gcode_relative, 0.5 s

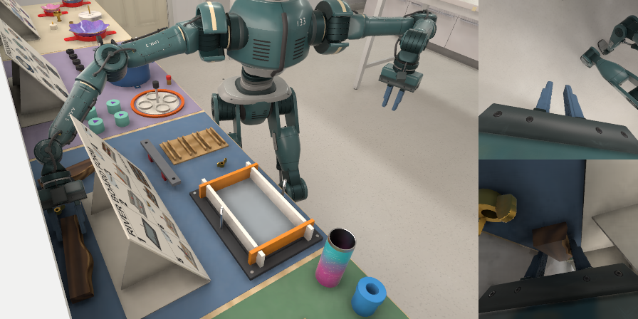R 515 -655 19, 70 16 -69, -22 98 0, 43. L 322 329 170, 0 0 -100, -82 -58 0, 22. Base. Camera 1131 -419 733, -73 22 -65, 25 97 5

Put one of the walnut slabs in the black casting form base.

T1 G91 G1 X-3.5 Y0.3 Z22.4 A0.5 B-1.0 C0.0 S33.1
